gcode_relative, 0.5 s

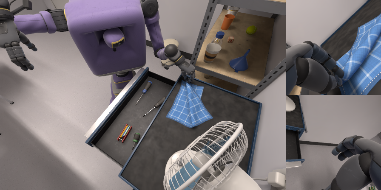R 438 -280 477, 0 0 -100, 100 0 0, 83, tips 17 -11 104, 26 92 107, 7 92 107. L 457 389 153, 22 19 -96, -70 -65 -29, 0, tips 16 -33 106, 26 -42 107, 7 -42 107. Camera 903 47 772, -55 8 -83, 22 97 -6

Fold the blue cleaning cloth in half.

T2 G91 G1 X-5.9 Y-5.5 Z-11.8 A0.4 B-0.7 C-0.1 S9.2
T2 M100 (thumb) -4.2 38.9 16.6
T2 M100 (index) 0.0 -34.5 14.4
T2 M100 (middle) 0.0 -22.4 7.2
